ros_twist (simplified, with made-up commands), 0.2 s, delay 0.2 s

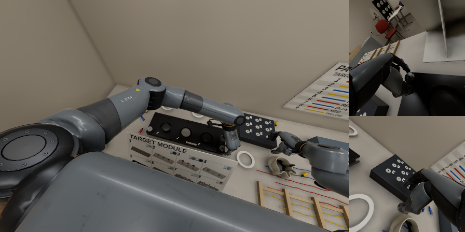R 451 -399 106, 0 1 -100, 100 2 0, 52, tips 17 12 124, 27 81 124, 6 81 125, -13 40 67. L 384 -176 59, 0 1 -100, 76 65 1, 23, tips 17 -19 123, 26 -73 125, 6 -44 75, -13 -40 66. Base. Head 17 57. Camera 117 20 684, 52 16 -84, 29 -96 0

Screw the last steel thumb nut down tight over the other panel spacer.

right_twist: {linear: {x: 0.000, y: 0.000, z: 0.000}, angular: {x: 0.00, y: 0.00, z: 0.00}}
right_gripper: {position: 0.052}
right_thumb: {thumb_x: 0.000, thumb_y: 0.000, thumb_z: 0.000}
right_index: {index_x: 0.000, index_y: 0.000, index_z: 0.000}
right_middle: {middle_x: 0.000, middle_y: 0.000, middle_z: 0.000}
right_ring: {ring_x: 0.000, ring_y: 0.000, ring_z: 0.000}
left_twist: {linear: {x: 0.008, y: 0.007, z: -0.006}, angular: {x: 0.03, y: 0.00, z: 1.15}}
left_gripper: {position: 0.023}
left_thumb: {thumb_x: 0.000, thumb_y: 0.000, thumb_z: 0.000}
left_index: {index_x: 0.000, index_y: 0.000, index_z: 0.000}
left_middle: {middle_x: 0.000, middle_y: 0.000, middle_z: 0.000}
left_ring: {ring_x: 0.000, ring_y: 0.000, ring_z: 0.000}
cmd_vel: {linear: {x: 0.000, y: 0.000}, angular: {z: 0.00}}
head: {pan: 0.00, tilt: 0.00}
